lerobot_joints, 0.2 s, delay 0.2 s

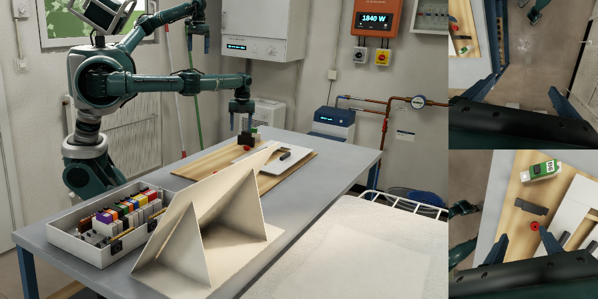R joints 89 -3 -96 38 -85 86 -40, 599 -16 103, 0 1 -100, 99 -17 0, 63. L joints 139 51 -114 81 -63 110 -117, 446 341 393, 0 0 -100, -57 82 0, 110. Torso joints 422. Base. Camera 231 -1716 624, 16 93 -34, 99 -16 4
{"right_j1.pos": 89.4, "right_j2.pos": -2.6, "right_j3.pos": -96.2, "right_j4.pos": 38.0, "right_j5.pos": -85.3, "right_j6.pos": 85.5, "right_j7.pos": -39.8, "right_grip.pos": 58, "left_j1.pos": 139.1, "left_j2.pos": 51.3, "left_j3.pos": -114.1, "left_j4.pos": 81.2, "left_j5.pos": -62.9, "left_j6.pos": 109.8, "left_j7.pos": -116.7, "left_grip.pos": 100, "t1.pos": 422.4, "forward.pos": 0.0, "left.pos": 0.0, "turn_left.pos": 0.0}

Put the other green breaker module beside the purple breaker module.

{"right_j1.pos": 89.4, "right_j2.pos": -3.0, "right_j3.pos": -96.3, "right_j4.pos": 37.4, "right_j5.pos": -85.4, "right_j6.pos": 85.8, "right_j7.pos": -40.4, "right_grip.pos": 58, "left_j1.pos": 139.2, "left_j2.pos": 51.4, "left_j3.pos": -114.0, "left_j4.pos": 81.3, "left_j5.pos": -62.9, "left_j6.pos": 109.9, "left_j7.pos": -116.6, "left_grip.pos": 100, "t1.pos": 422.4, "forward.pos": 46.0, "left.pos": 54.8, "turn_left.pos": 0.0}
